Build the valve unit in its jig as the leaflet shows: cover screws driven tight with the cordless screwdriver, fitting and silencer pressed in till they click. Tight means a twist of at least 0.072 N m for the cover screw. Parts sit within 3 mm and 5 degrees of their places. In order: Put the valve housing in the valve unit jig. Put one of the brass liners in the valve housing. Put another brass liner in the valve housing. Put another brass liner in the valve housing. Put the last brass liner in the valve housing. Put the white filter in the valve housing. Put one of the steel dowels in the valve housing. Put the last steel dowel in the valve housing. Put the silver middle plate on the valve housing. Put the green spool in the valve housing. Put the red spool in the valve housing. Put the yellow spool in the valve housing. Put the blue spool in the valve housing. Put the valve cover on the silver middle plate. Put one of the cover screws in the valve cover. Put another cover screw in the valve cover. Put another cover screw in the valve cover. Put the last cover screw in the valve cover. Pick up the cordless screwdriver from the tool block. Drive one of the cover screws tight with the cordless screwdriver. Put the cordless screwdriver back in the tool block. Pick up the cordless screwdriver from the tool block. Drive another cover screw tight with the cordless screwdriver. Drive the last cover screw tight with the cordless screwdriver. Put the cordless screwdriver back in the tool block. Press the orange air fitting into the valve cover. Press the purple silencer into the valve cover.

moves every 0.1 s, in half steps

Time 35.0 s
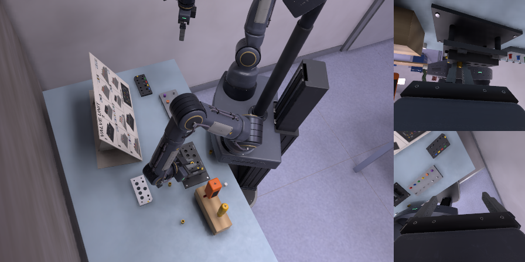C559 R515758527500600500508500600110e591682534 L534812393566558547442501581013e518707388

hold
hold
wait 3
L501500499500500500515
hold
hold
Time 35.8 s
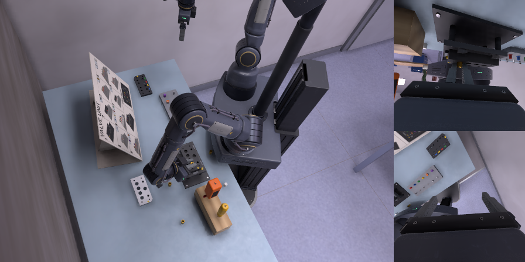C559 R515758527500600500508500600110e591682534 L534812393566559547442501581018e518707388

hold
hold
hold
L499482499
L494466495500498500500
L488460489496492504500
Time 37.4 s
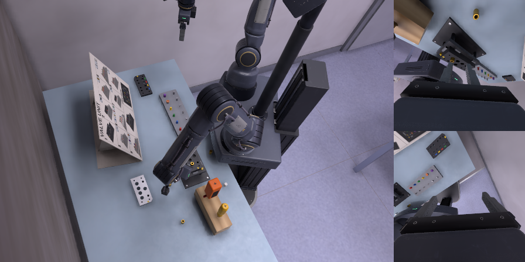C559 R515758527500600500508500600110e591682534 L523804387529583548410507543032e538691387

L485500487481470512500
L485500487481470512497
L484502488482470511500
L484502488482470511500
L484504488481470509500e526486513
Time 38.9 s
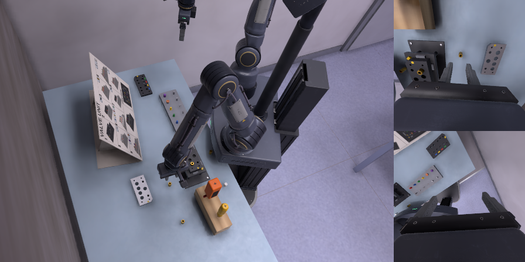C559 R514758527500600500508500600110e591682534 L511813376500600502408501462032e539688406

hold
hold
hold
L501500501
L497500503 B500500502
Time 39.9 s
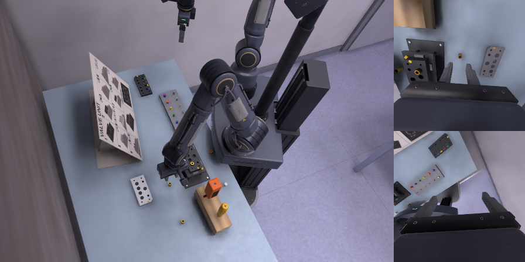C559 R514758524500600500505500600110e590682534 L511813376500600500409500459032e539689408

L481500518501504501500 B497502512
L478500521501506501500 B496503514
L477500525500506500500 B495503515
L474498528500506500500 B495503516
L472498531500508500500 B495503518
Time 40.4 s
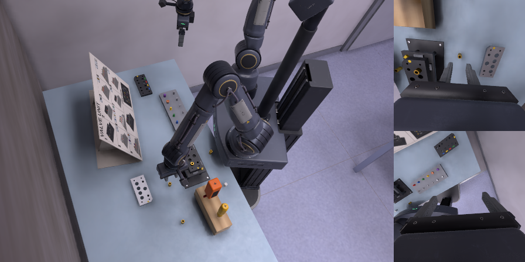C559 R512758518500600500500500600110e588682532 L511813376500600500409500458032e542690408

L470498533500508500500 B495503519
L470500533500508500500 B494503520
L468500536501508501500 B493504522
L468498536501510501500 B493504522
L464498537500510500500 B493504523
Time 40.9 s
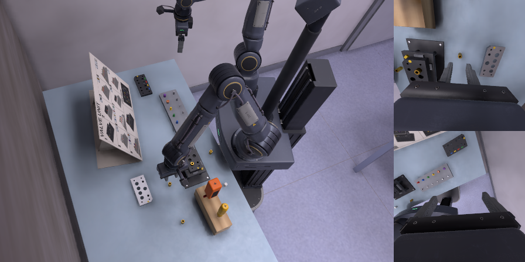C559 R511758509500600500492500600110e585682528 L511813376500600500409500459032e546693408

L462500539500510500500 B493504523
L462500541500510500500 B493504524
L462498541500510500500 B493504525
L462498541501510501500 B493505525
L462498541501510501500 B493505525
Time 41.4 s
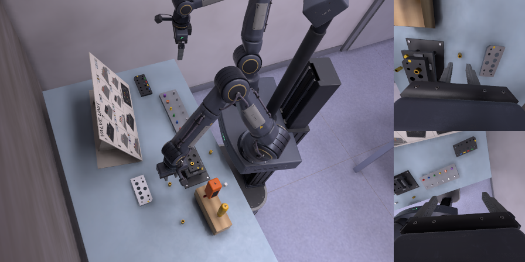C559 R510758499500600500483500599110e582682525 L510813376500600500409500459032e551696408

L461500540500510500500 B493504525
L461500543500510500500 B492504525
L463498544500510500500 B492504524
L464498540500510503500 B493504524
L462500539500510503500 B493504525
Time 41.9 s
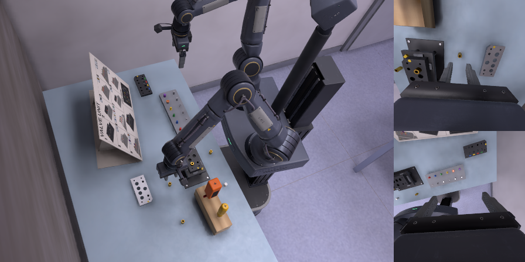C559 R510758488500600500474500597110e580682520 L510813376500600500409500459032e556699408

L464500537500508500500 B493504523
L466498537500508500500e489518527 B493504522
L469498534500508500500 B494504521
L469498534500508500500 B494504521
L470500533501508501500 B494504520
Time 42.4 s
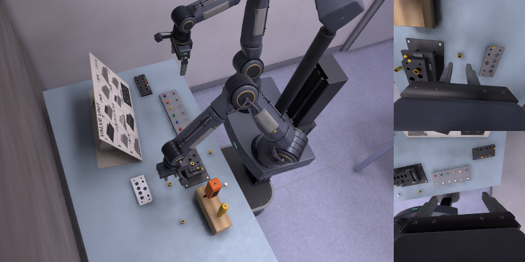C559 R511758478500600500467500594110e578682516 L510813376501600500409500459032e560704408

L472498531501508501500 B495503519
L476498527500508500500 B495503517
L477500525500506500500 B495503515
L478500524500506500500 B496502514
L481498521 B497502513
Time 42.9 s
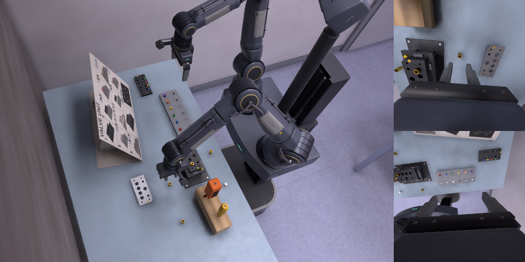C559 R512758471500600500461500592110e577682513 L510813376501600500409501459032e564707407

L484498518500504500500 B497502512
L487498515501504501500 B497502509
L491498513500504503500 B497501507
L493500510 B498501506
L497500506500502500500 B499501505
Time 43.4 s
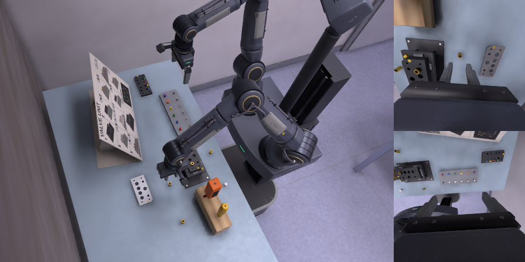C559 R513758468500600500458500591110e576682511 L511813376500600500409500459032e566708407

L499498501
L500498500
hold
hold
hold
L503506500
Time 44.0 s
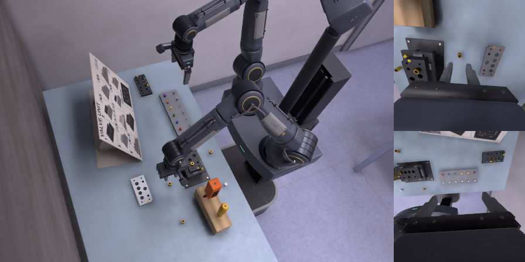C559 R513758468500600500458500591110e576682511 L510813376500600500409500459032e566708407

L503516500
L504528498
L504536496
L505542494
L504542493
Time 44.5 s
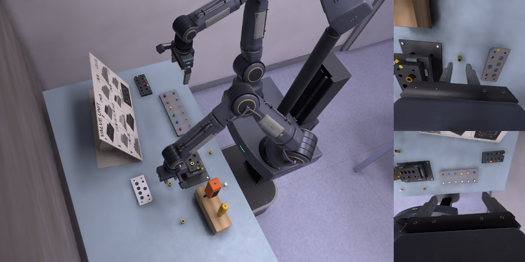C559 R513758468500600500458500591110e576682511 L511821376500600500409500459032e562712406

L504542496
L504542498
L504532498
L504522498
hold
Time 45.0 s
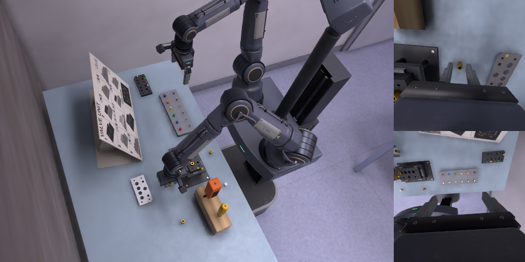C559 R513758468500600500458500591110e576682511 L511831375500600500409500459032e559717404

L503502500
hold
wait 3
L503498497
hold
hold
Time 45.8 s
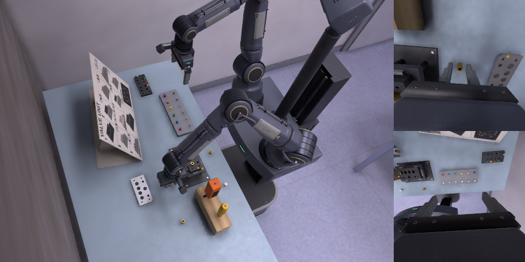C559 R513758468500600500458500591110e576682511 L511831375500600500409500459032e559717404

hold
L501500499500500500475
hold
L503498500
hold
hold
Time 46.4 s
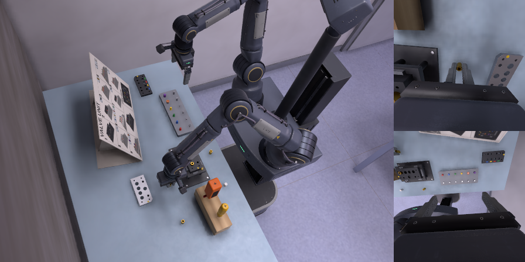C559 R513758468500600500458500591110e576682511 L511831375500600500409500459013e559717404

hold
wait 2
L501486499
L500472500
L501448501
L501432501
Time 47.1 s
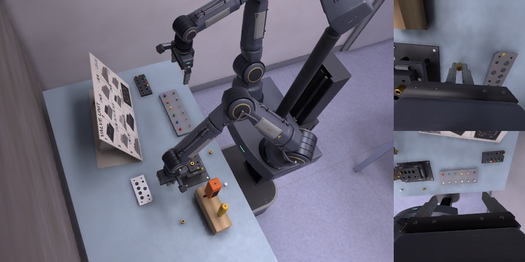C559 R513758468500600500458500591110e576682511 L511826375500600500409500459013e561714405

L503424503
L506424505
L516430515
L530442527
L542462540e543466536
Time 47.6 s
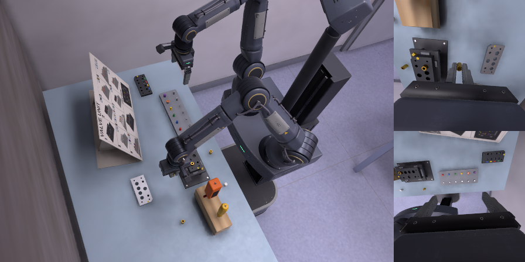C559 R513758468500600500458500591110e576682511 L514807378500600500409500459013e571703408

L549480547
L549494553
L552502556
L552506556
L549508550
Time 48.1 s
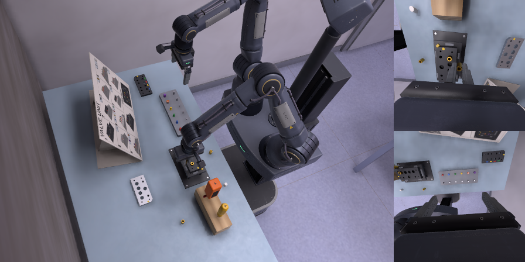C559 R513758468500600500458500591110e576682511 L526806392500600500409500459013e581697417

L534516534
L515520513
L503514500
L501506499
hold
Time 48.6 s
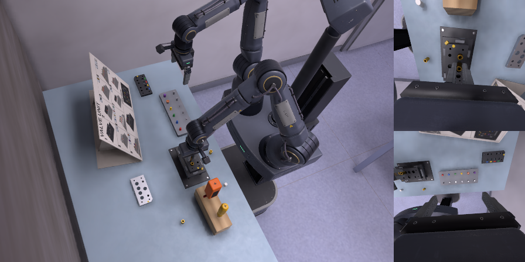C559 R513758468500600500458500591110e576682511 L530810397500600500409500459013e582697420

hold
hold
hold
L500500497
L500502497
L501504499
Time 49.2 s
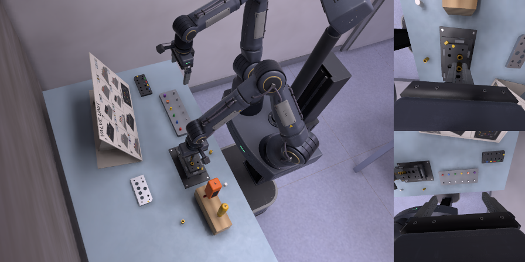C559 R513758468500600500458500591110e576682511 L530810397500600500409500459013e582697419

L501504499499500501500
L503504497
L503504500
L503504500
L503498500
hold
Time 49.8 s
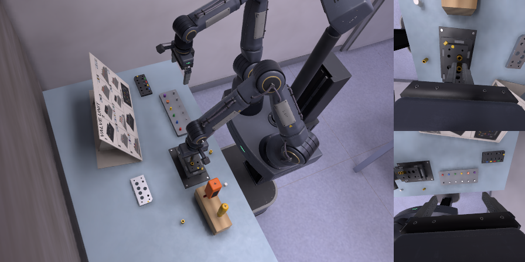C559 R513758468500600500458500591110e576682511 L530811396500600499409500459013e581698420

hold
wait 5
L504500501
hold
L503502500
hold
